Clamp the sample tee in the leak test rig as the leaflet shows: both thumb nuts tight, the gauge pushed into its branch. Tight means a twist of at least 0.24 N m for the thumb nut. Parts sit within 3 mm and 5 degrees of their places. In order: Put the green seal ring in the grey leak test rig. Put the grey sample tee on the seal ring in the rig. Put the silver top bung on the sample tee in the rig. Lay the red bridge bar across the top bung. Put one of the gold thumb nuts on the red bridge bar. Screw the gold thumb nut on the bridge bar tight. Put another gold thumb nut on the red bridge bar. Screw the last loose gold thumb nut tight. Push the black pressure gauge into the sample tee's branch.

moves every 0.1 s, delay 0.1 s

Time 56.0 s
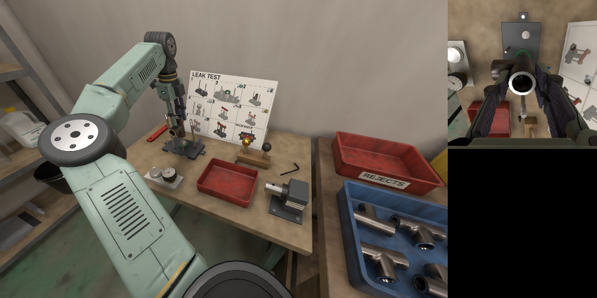C542 R454582387500600501537499593038e442547300 E511541

R501503501
R500503501500501500500
R500503501499501500500
R500503500
R501503500
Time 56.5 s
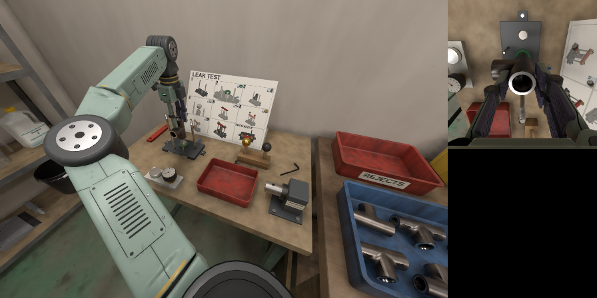C542 R455585387501600499538500593038e442549301 E511541

R500503500
R500503500
R500503499
R500503499
R500503499
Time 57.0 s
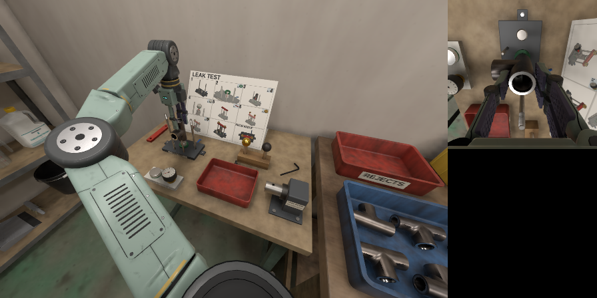C542 R455588387500600499538500593038e442550301 E511541

R500504500
R500504500
R500503500
R501503500
R501503499
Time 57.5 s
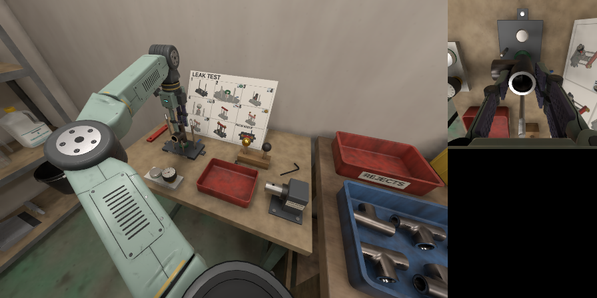C542 R455591387500600499538500593038e441551301 E511541

R500503499
R499503499
R500503500
R500503500
R500503500
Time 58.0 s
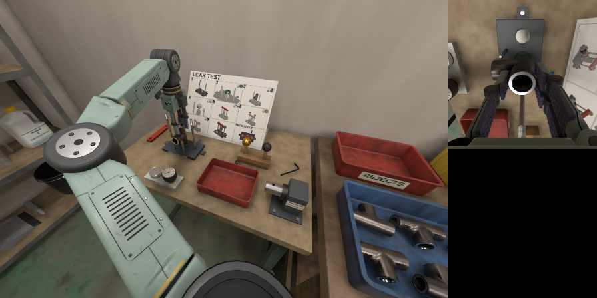C542 R455593387500600500538500593038e440552301 E511541

R500503499
R500504499
R500503500
hold
hold
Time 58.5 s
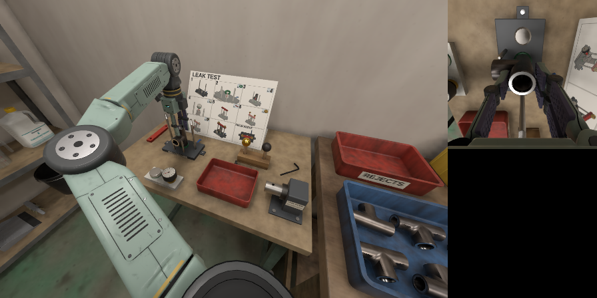C542 R455595387500600500538500593038e439553301 E511541

R500499500
hold
hold
hold
R500498500
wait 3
R500500500500500500520
hold
hold
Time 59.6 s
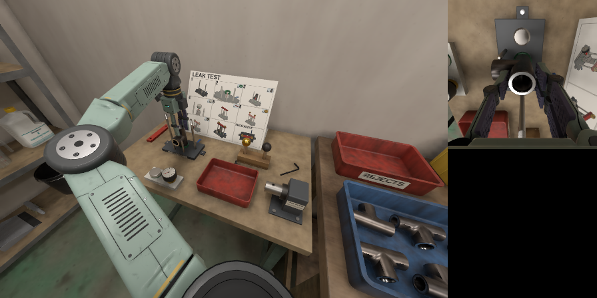C542 R455595387500600500538500593042e439553301 E511541

hold
hold
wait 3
R500495500
R500489500
R499480500
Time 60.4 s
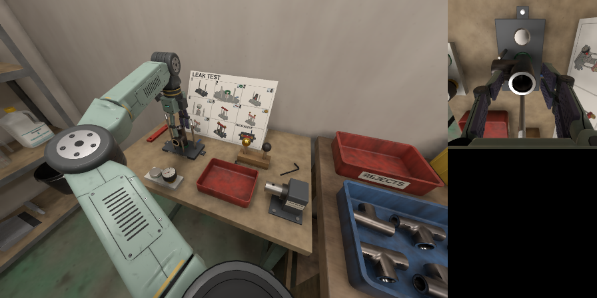C542 R455595387500600499538501593058e440553301 E511541

R498474498
R495473489
R491478479
R487489471
R486499468500500500500
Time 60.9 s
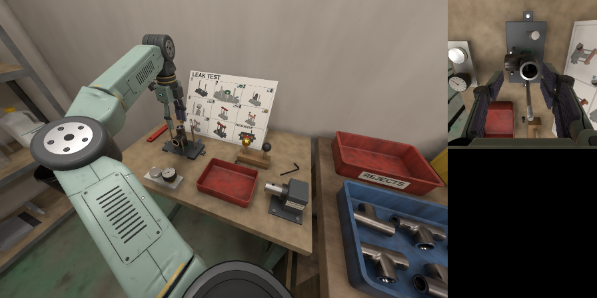C542 R452582382500600500538500593058e437547295 E511541

R485504465
R485504465500500500500
R485505465
R485505466
R485505466
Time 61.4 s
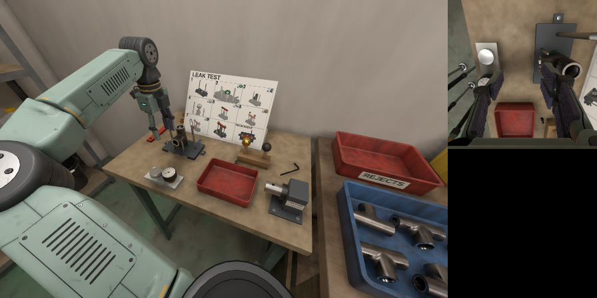C542 R445584365499600501538500593058e428547279 E511541

R484505466
R485509468
R486515471
R490524480
R494532489
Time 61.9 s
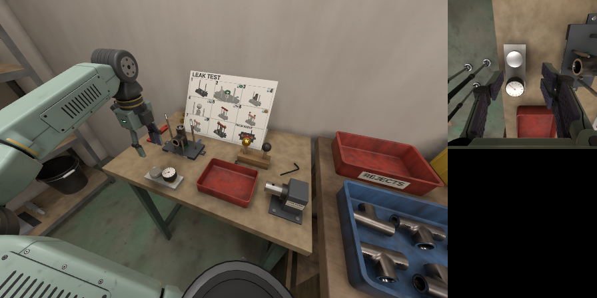C542 R437588348500600501538500593058e422549262 E511541

R498534496e493518494
R500531498e494518497
R500524499
R500518500
R500509500
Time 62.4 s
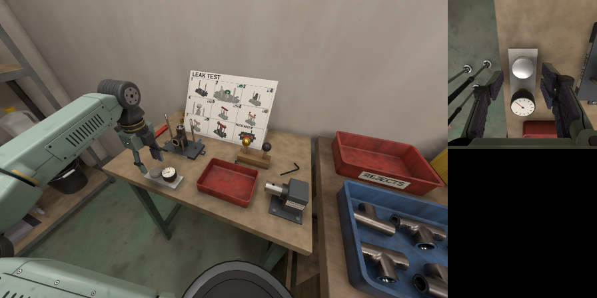C542 R436604345500600500538500593058e418557257 E511541

R500503500
hold
hold
R500502500
R501504500
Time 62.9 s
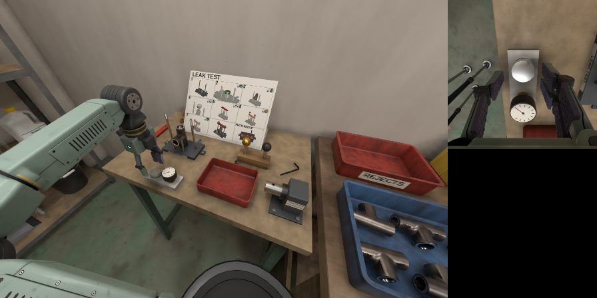C542 R436606345500600500538500593058e418558257 E511541

R501506500
R501508501
R501510501
R501510500
R500509500
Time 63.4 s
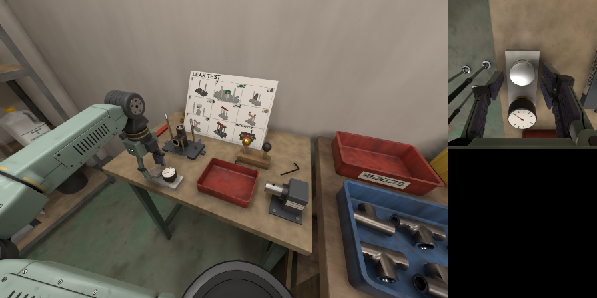C542 R436611345500600500538500593058e417561257 E511541

R500508500
R500507500
R500505500
hold
hold
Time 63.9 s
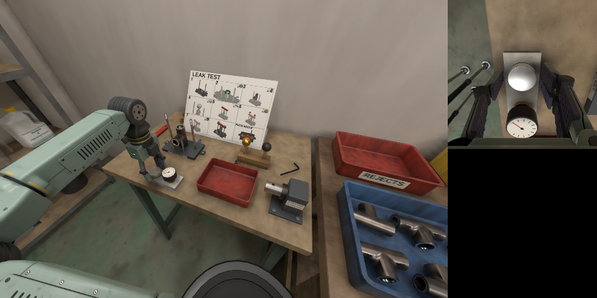C542 R436614345500600500538500593058e417562257 E511541

R500500500
hold
R500500500500500500460
R500500500500500500460
R500500500500500500460
R500500500500500500460
R500500500500500500460
R500500500500500500460
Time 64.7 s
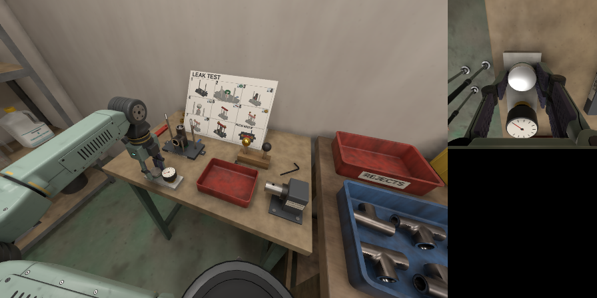C542 R436614345500600500538500593041e417562257 E511541

hold
hold
hold
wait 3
R500494500
R500488500
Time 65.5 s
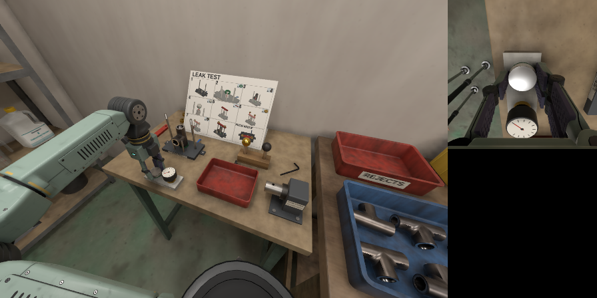C542 R436614345500600500538500593041e417562257 E511541

R500480500
R501473501
R503468505
R504468509
R505468513
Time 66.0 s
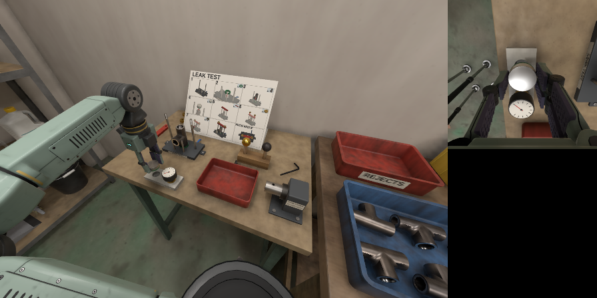C542 R437603346500600500538500593041e419556259 E511541

R505469514
R506469515
R507469516
R508471517
R508472519
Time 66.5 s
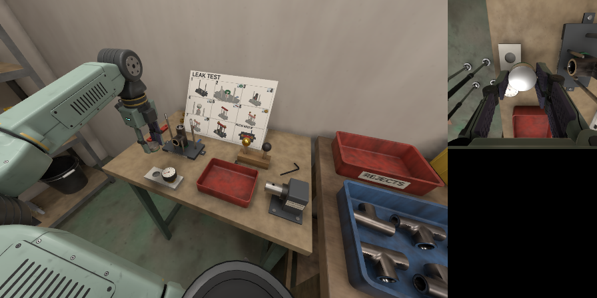C542 R440586353500600500538500593041e424548268 E511541

R509477522
R511483526501499500500
R513491529
R514496530
R514498531
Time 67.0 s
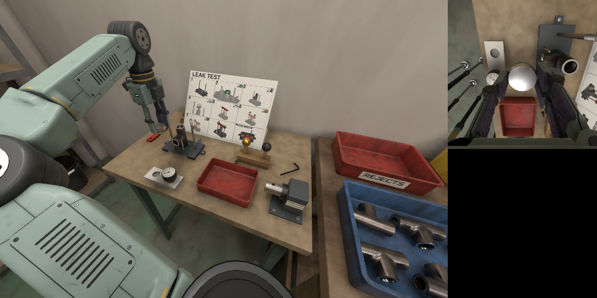C542 R445576366500600500537500593041e431543281 E511541

R514499532
R515499532
R515501531
R512506525
R508512518
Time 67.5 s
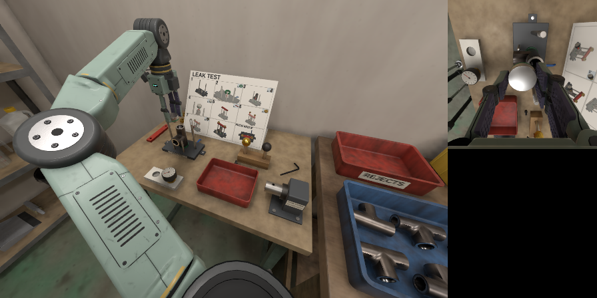C542 R453575383500600500537500593040e442543298 E511541

R504514510
R501513503
R500507500
hold
hold
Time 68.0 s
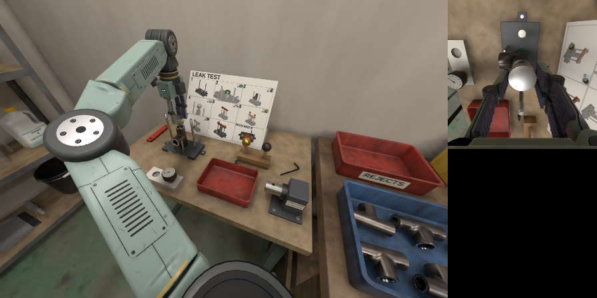C542 R455581388500600500537500593040e444546302 E511541

R500500500
R499501499
R499503499500501500500
R499504499
R500504499
R500503499
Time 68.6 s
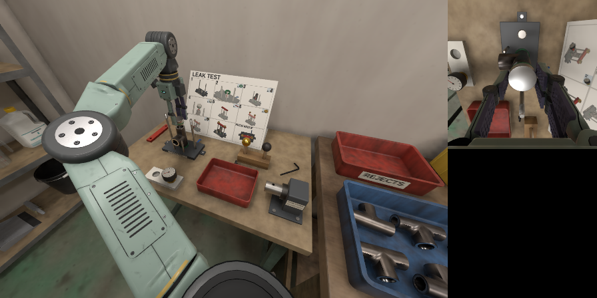C542 R455583387500600500538499593040e443547301 E511541

R500504500
R499504500
R500504500
R500503500
R500504500
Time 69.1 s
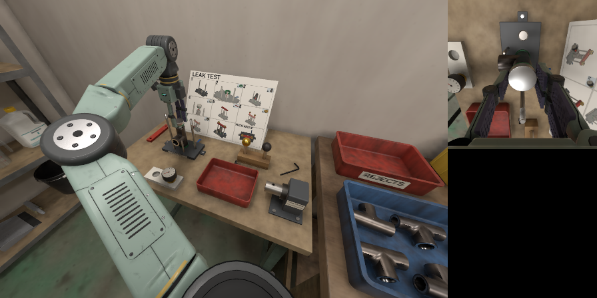C542 R455585387500600500538500593040e442548301 E511541

R500504500
R500504500
R500504500
R500504500
R500504500
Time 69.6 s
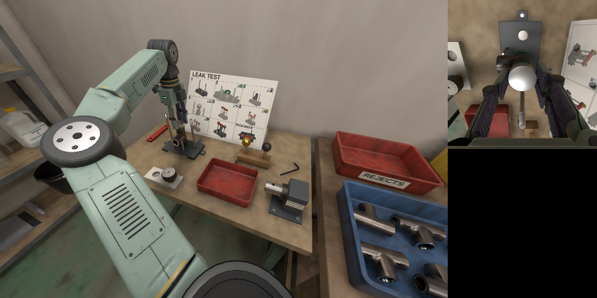C542 R455587387500600500538500593040e441549301 E511541

R500503500
hold
hold
R500500500
hold
hold
hold
R500499500
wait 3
R500500500500500500514
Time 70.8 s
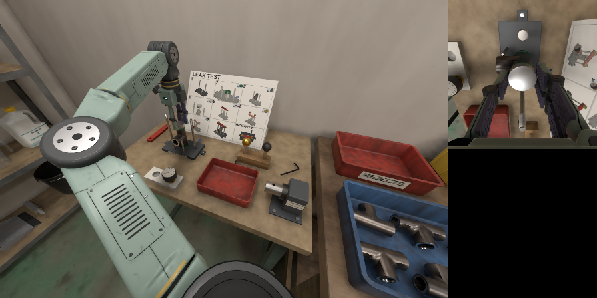C542 R455588387500600500538500593040e441549301 E511541

hold
hold
hold
hold
hold
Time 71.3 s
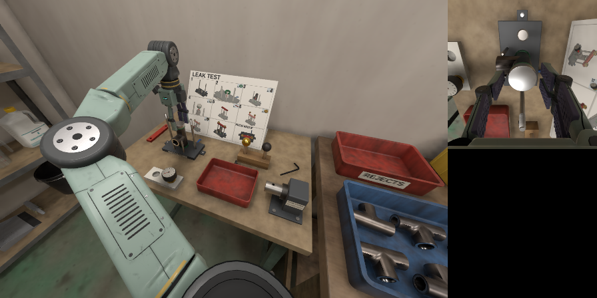C542 R455588387500600500538500593055e441549301 E511541

R500496500
R500491500
R500484500
R500478500
R500475500
R499475500
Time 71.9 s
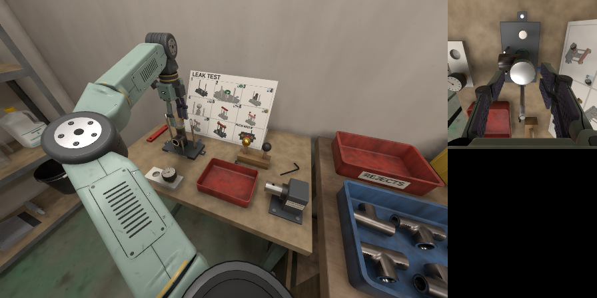C542 R455582387500600500538500593055e443546301 E511541

R499480500
R500485500
R501492500
hold
hold
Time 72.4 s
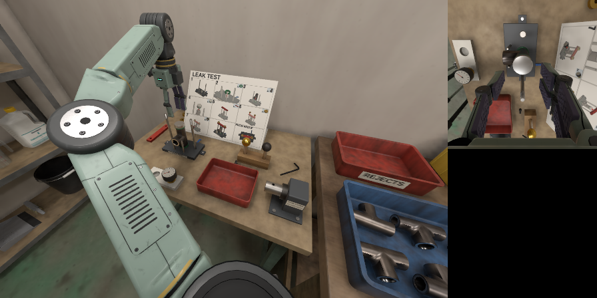C542 R454572387500600500538500593055e447542303 E511541

hold
hold
hold
R499501501
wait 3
B500501500
B501504499
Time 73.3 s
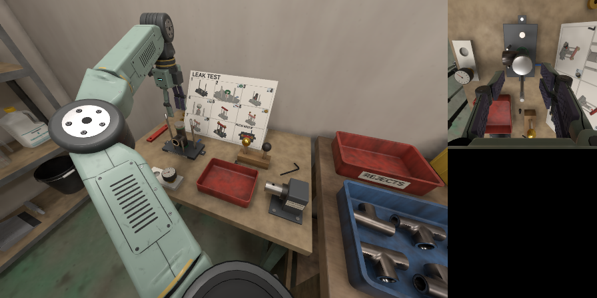C542 R454572388500600500538500593055e447542303 E511541

B502508498
B503512497
B505516496
B506520495
B507523494
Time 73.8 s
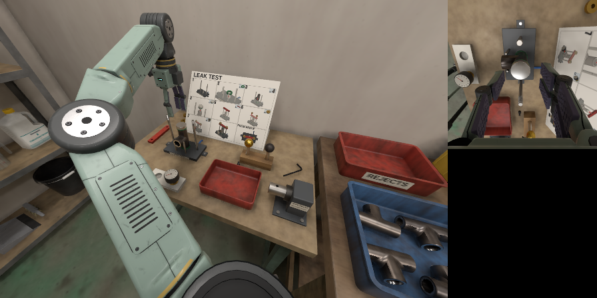C542 R454572388500600500538500593055e447542303 E511541

B507527494
B508530493
B509534492
B510536491
B511538490
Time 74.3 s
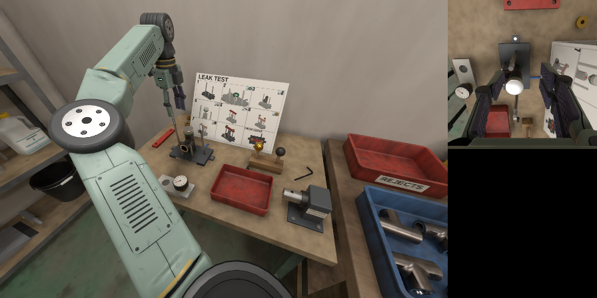C542 R454572388500600500538500593055e447542303 E511541

B512541490
B512542490
B512543489
B512544489
B513545489
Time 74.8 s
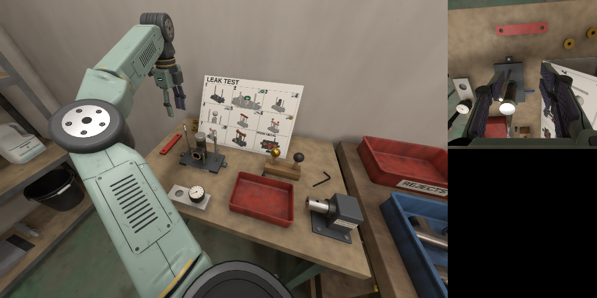C542 R454572388500600500538500593055e445542304 E511541

R499501500 B513545489
B513545489
B512544489
B512543489
B512542490
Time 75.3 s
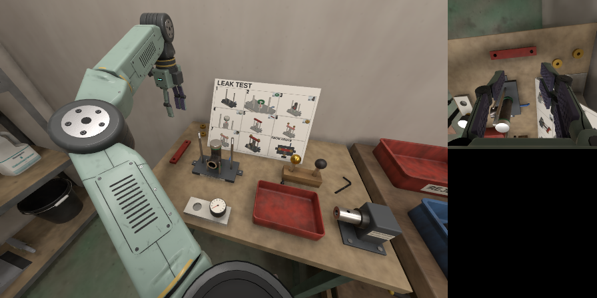C542 R454572387500600500538500593055e447542303 E511541

B511540490
B511539490
B510537491
B509533492
B508530493
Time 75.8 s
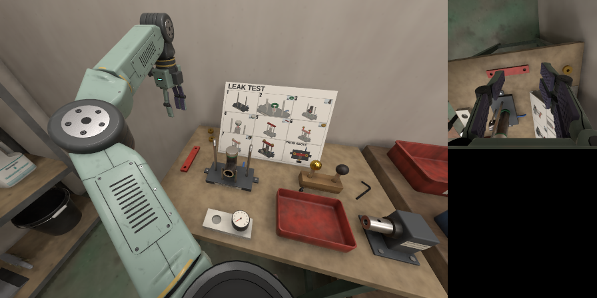C542 R454572387500600500538500593055e447542303 E511541

B507526494
B507523494
B506520495
B504516496
B503512497
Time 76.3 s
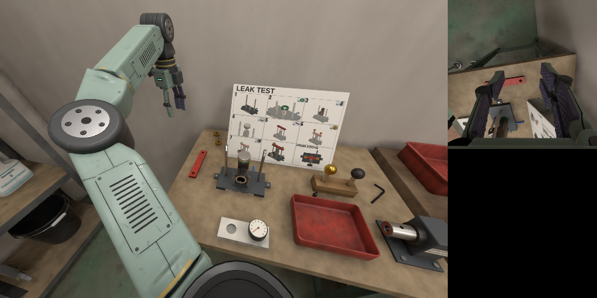C542 R454573387500600500538500593055e447542303 E511541

B502508498
hold
hold
hold
R502502498500503500489
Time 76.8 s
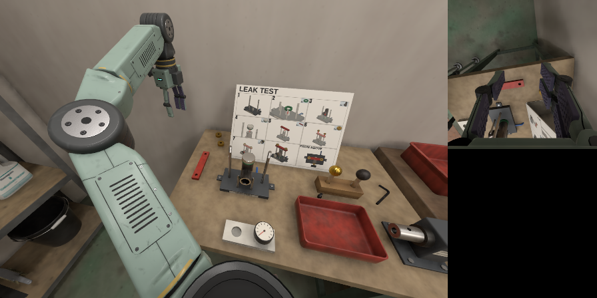C542 R454572387500600500538500593055e447542303 E511541

R503504495500506500500
R505506491500509500500
R507507489500511500500
R510509487500514500500
R510510487500515500500
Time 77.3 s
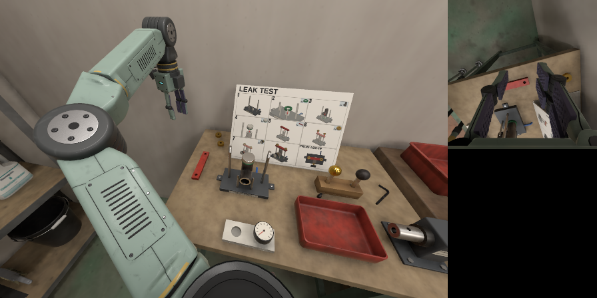C542 R457575384500600501549500587044e444543299 E511541

R509511486500515500500
R509511486499515500500
R510511486499516499500
R510511486500516499500
R510510486500515500500
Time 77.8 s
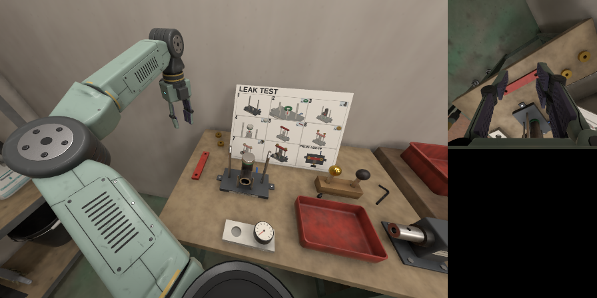C542 R462581377500600500572500570044e437546294 E511541

R509510485500516500500
R509510485499516500500
R509511485499515500500
R510511485499516500500
R509511486500516499500
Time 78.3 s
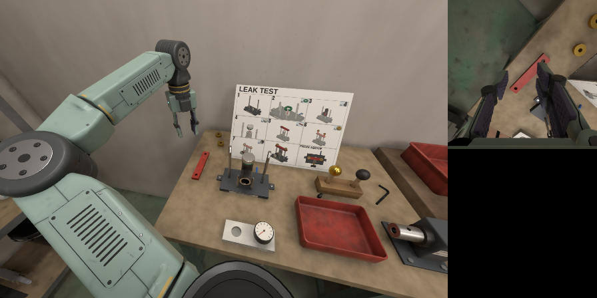C542 R467587368499600500590500544044e432550288 E511541

R509511487500516499500
R509512487500516500500
R509513489499515500500
R509514491499515500500
R509516494500516500500
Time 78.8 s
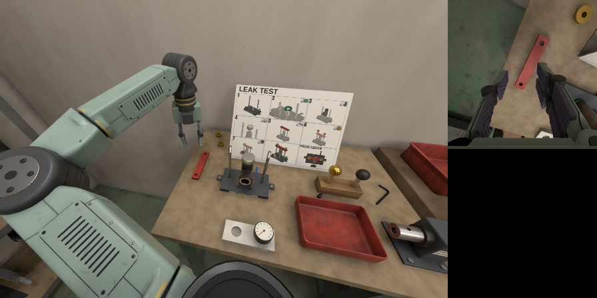C542 R472592362500600501598500519044e429553286 E511541

R509517495500516500500
R508518497500516500500
R508518498500515499500e499505501
R507518499499513499500e500499499
R505518499500510500500e500500500
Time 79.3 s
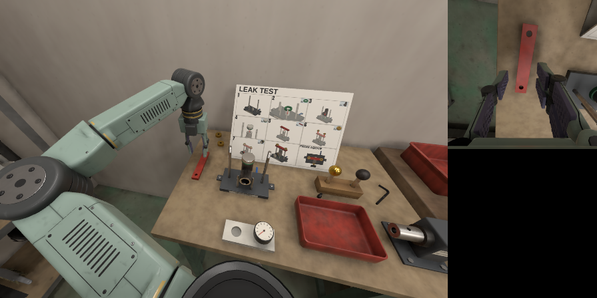C542 R476602360500600500599500489044e427558286 E511541

R503518499500506500500
R501516499
R499510500
hold
hold
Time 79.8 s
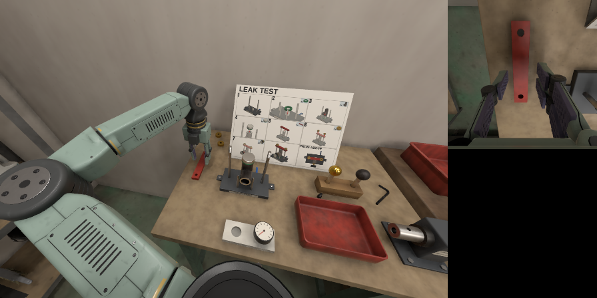C542 R478610359500600500598500480044e427560286 E511541

hold
R500502500
R500504501
R499506501
R499508501
R499510501
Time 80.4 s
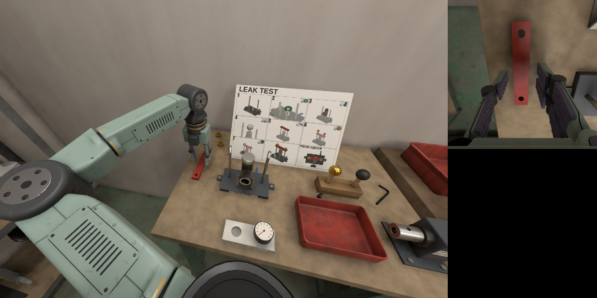C542 R478611360500600500598500480044e427561286 E511541

R499510501
R500510500
R500509500
R500507500
R500505500
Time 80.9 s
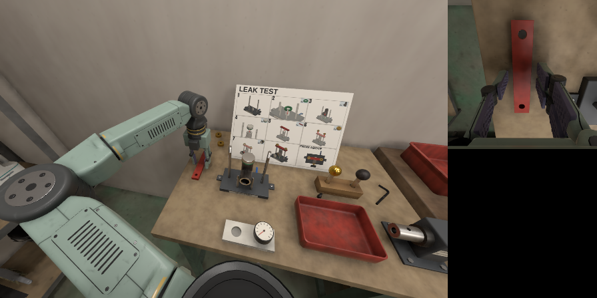C542 R477617360500600500598500480044e426563286 E511541

hold
hold
hold
R500500500500501500460
R500500500500501500460
R500500500500500500460
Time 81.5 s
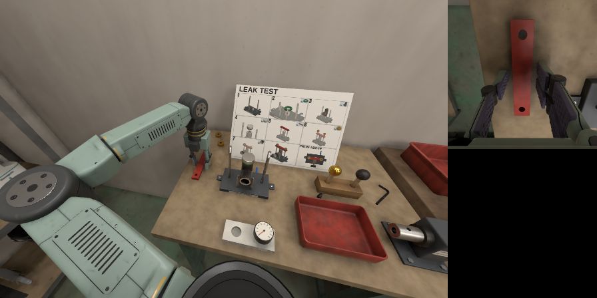C542 R477618360500600500598500479040e426564286 E511541

R500500500500500500463
hold
hold
hold
hold
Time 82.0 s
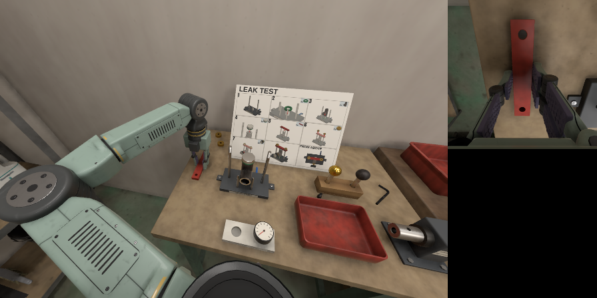C542 R477618360500600500598500479028e426564286 E511541

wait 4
R500494500
R499486500
R499476500500499500500
R500467499
R501462498500499500500
